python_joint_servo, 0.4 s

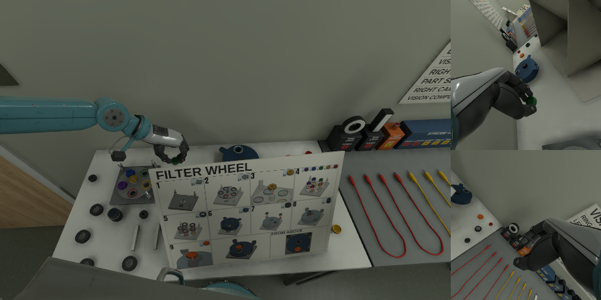R joints 41 58 3 98 72 -97 -11, 472 -439 343, 0 0 -100, 92 39 0, 35, tips 15 22 125, 24 71 126, 7 72 126. L joints 87 60 -111 102 100 -30 -32, 448 229 112, 0 0 -100, -46 89 0, 17, tips 15 -29 124, 24 -61 125, 6 -60 125. Torso joints 369. Base. Head 10 52. Camera 122 14 618, 60 11 -79, 18 -98 0
right.servo_j([0.716, 1.006, 0.053, 1.717, 1.256, -1.692, -0.192])
right.gripper.move(0.035)
right.move_thumb(0.015, 0.022, 0.125)
right.move_index(0.024, 0.071, 0.126)
right.move_middle(0.007, 0.072, 0.126)
left.servo_j([1.517, 1.040, -1.940, 1.785, 1.746, -0.518, -0.555])
left.gripper.move(0.017)
left.move_thumb(0.015, -0.029, 0.124)
left.move_index(0.024, -0.061, 0.125)
left.move_middle(0.006, -0.060, 0.125)
torso.move(0.369)
base.move(0.000, 0.000, 0.000)
head.move(0.181, 0.909)

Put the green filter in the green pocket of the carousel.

right.servo_j([0.595, 0.997, 0.106, 1.814, 1.232, -1.654, -0.128])
right.move_middle(0.007, 0.072, 0.125)
left.servo_j([1.449, 1.067, -1.858, 1.705, 1.942, -0.622, -0.893])
left.gripper.move(0.002)
left.move_thumb(0.015, -0.043, 0.120)
left.move_index(0.022, -0.054, 0.122)
left.move_middle(0.006, -0.053, 0.122)
